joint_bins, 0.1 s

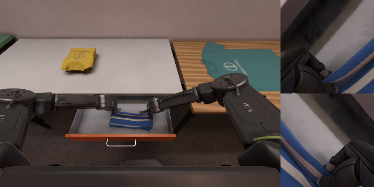R joints 74 23 -124 97 42 -53 95, 430 -61 728, -29 -3 -96, 95 10 -29, 0, tips 13 31 105, 18 42 105, 4 41 106, -11 38 102, -23 40 92. L joints 68 42 -113 98 40 -49 74, 449 171 727, -29 4 -96, -95 13 29, 1, tips 13 -29 105, 17 -42 105, 4 -42 106, -10 -38 102, -23 -40 92. Torso joints 740. Base. Head 0 54. Camera 127 1 1400, 58 0 -81, 0 -100 0

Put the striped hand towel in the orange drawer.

128 128 128 127 127 128 128 0 128 128 128 128 128 128 128 128 128 128 128 128 128 128 128 128 127 128 127 129 128 127 0 127 129 129 128 128 128 128 128 128 128 128 128 127 128 128 128 128 128 128 128 128
